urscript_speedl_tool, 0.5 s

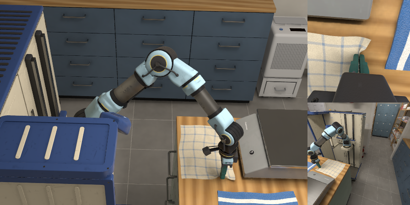R 303 1329 1016, 1 100 0, -4 0 -100, 2. Camera 2242, 1 68 73, 100 -2 0

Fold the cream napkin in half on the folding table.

speedl(in_tool([-0.006, -0.021, -0.028, -0.15, -0.03, 0.00]), a=5)
rq_move(255)
